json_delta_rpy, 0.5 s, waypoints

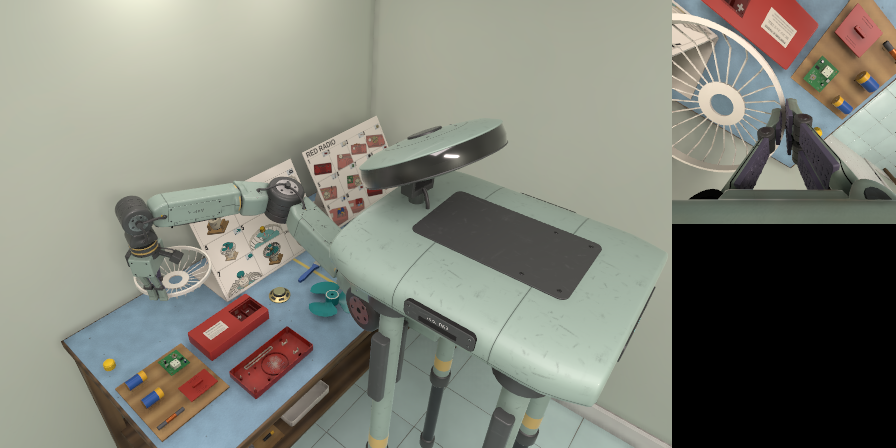R 701 281 184, 3 -3 -100, -60 80 -4, 4. Base. Camera -228 661 1043, 53 -61 -58, -75 -66 0

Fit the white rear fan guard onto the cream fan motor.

{"arm": {"position": {"x": -21.8, "y": -3.5, "z": 136.9}, "rotation": {"roll": -0.5, "pitch": -0.1, "yaw": 0.5}, "grip": 0.00}}
